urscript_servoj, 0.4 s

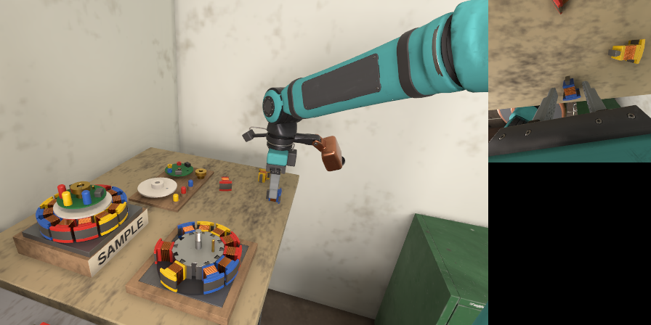R joints 29 -7 120 0 67 128, 497 -240 36, 0 0 -100, 39 -92 0, 48. Base. Camera 215 364 408, 49 -77 -42, -83 -56 6
servoj([0.5023, -0.1203, 2.0970, -0.0002, 1.1627, 2.2384])
rq_move(143)
set_base([0.000, 0.000, 0.0000])

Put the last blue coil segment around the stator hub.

servoj([0.5017, -0.1177, 2.1016, -0.0005, 1.1552, 2.2392])
